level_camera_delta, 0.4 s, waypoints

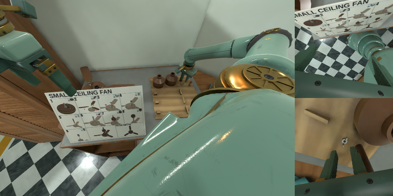R 278 521 546, 12 99 9, -66 1 75, 27. L -248 187 173, 0 100 0, 96 0 -29, 110. Base. Head -46 54. Camera 1395, 0 81 58, 100 0 0

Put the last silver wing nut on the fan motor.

R498550502501500500500 L500500500 B500500500
